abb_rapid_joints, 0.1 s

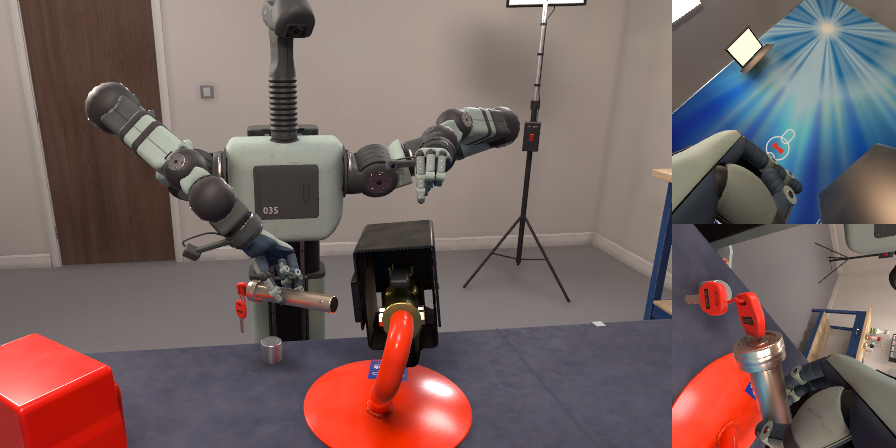R joints 132 23 43 98 6 -42 -146, 498 -12 184, 49 35 -80, -77 60 -22, 20, tips 13 23 104, 20 54 106, 5 57 105, -9 36 47. L joints 159 70 44 130 26 23 -55, 522 204 351, 66 -24 -71, -67 24 -71, 0, tips 17 -37 68, 14 -40 105, 5 -37 62, -9 -34 56. Torso joints 731. Camera 1323 -25 565, -95 11 -30, 12 99 0
T_ROB_R: MoveAbsJ [132.3,22.6,42.8,98.2,6.2,-42.1,-146.0], vmax, fine, tool0;
T_ROB_R: g_MoveTo 19.8;
T_ROB_R: Set_thumb [13.1,23.2,104.3];
T_ROB_R: Set_index [20.2,54.5,105.6];
T_ROB_R: Set_middle [5.2,56.8,105.4];
T_ROB_R: Set_ring [-8.6,36.4,46.8];
T_ROB_L: MoveAbsJ [158.9,69.5,43.7,130.4,26.3,22.8,-54.9], vmax, fine, tool0;
T_ROB_L: g_MoveTo 0.0;
T_ROB_L: Set_thumb [17.4,-37.4,67.7];
T_ROB_L: Set_index [14.4,-40.2,104.6];
T_ROB_L: Set_middle [5.2,-37.0,62.3];
T_ROB_L: Set_ring [-8.6,-33.9,55.8];
Set_torso [730.6];

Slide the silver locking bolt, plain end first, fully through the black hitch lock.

T_ROB_R: MoveAbsJ [137.2,20.7,41.4,98.4,6.1,-46.9,-151.4], vmax, fine, tool0;
T_ROB_R: g_MoveTo 5.2;
T_ROB_R: Set_thumb [13.3,42.4,97.9];
T_ROB_R: Set_index [18.4,43.6,102.1];
T_ROB_R: Set_middle [4.5,47.9,101.6];
T_ROB_R: Set_ring [-8.6,36.0,47.2];
T_ROB_L: MoveAbsJ [158.9,69.6,43.7,130.5,26.3,22.9,-55.0], vmax, fine, tool0;
T_ROB_L: Set_thumb [18.1,-37.4,68.2];
T_ROB_L: Set_index [13.9,-40.6,104.9];
T_ROB_L: Set_middle [5.2,-37.0,62.2];
T_ROB_L: Set_ring [-8.6,-33.9,55.7];
